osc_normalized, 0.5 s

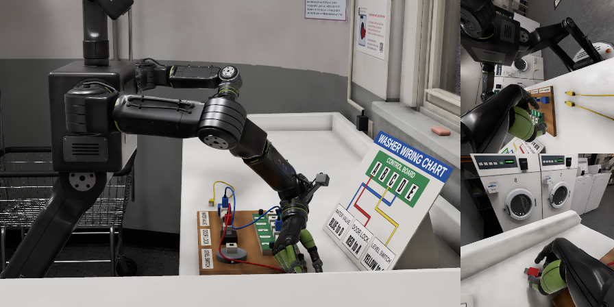R 536 -339 881, 47 -44 -76, -68 -73 0, 15, tips 15 25 124, 15 68 125, 7 43 74, -10 40 66, -21 39 60. L 344 320 1033, 40 -41 -82, 72 69 0, 17, tips 15 -24 125, 15 -70 126, 7 -43 74, -10 -40 66, -22 -39 59. Base. Camera 376 -1820 1478, -1 98 -22, 100 1 0

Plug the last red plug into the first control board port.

[0.004, 0.006, -0.107, 0.009, 0.006, 0.059, 0.69, 0.000, 0.000, 0.000, 0.000, 0.000, 0.000, 0.000, 0.000, 0.000, 0.000, 0.000, 0.000, 0.000, 0.000, 0.000, 0.000, 0.000, 0.000, 0.000, 0.000, 0.000, 0.64, 0.000, 0.000, 0.000, 0.000, 0.000, 0.000, 0.000, 0.000, 0.000, 0.000, 0.000, 0.000, 0.000, 0.000, 0.000, 0.000, 0.000, 0.000]
